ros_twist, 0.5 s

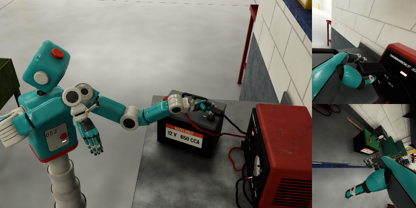R 359 31 321, 0 0 -100, 100 0 0, 63, tips 10 -8 81, 14 69 82, 3 70 83, -8 70 80, -19 69 68. L 415 541 232, 88 35 -32, 38 -92 4, 24, tips 11 -12 82, 17 -46 83, 3 -46 83, -7 -28 37, -14 -28 34. Camera 1015 -254 1002, -62 50 -60, 63 78 0

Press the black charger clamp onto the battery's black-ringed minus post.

right_twist: {linear: {x: 0.000, y: -0.001, z: 0.000}, angular: {x: 0.00, y: 0.00, z: 0.00}}
right_gripper: {position: 0.063}
right_thumb: {thumb_x: 0.000, thumb_y: 0.000, thumb_z: 0.000}
right_index: {index_x: 0.000, index_y: 0.000, index_z: 0.000}
right_middle: {middle_x: 0.000, middle_y: 0.000, middle_z: 0.000}
right_ring: {ring_x: 0.000, ring_y: 0.000, ring_z: 0.000}
right_little: {little_x: 0.000, little_y: 0.000, little_z: 0.000}
left_twist: {linear: {x: -0.001, y: -0.001, z: -0.016}, angular: {x: 0.00, y: 0.00, z: 0.00}}
left_gripper: {position: 0.009}
left_thumb: {thumb_x: 0.000, thumb_y: 0.000, thumb_z: 0.000}
left_index: {index_x: 0.000, index_y: 0.002, index_z: -0.001}
left_middle: {middle_x: 0.000, middle_y: 0.000, middle_z: 0.000}
left_ring: {ring_x: 0.000, ring_y: 0.000, ring_z: 0.000}
left_little: {little_x: 0.000, little_y: 0.000, little_z: 0.000}
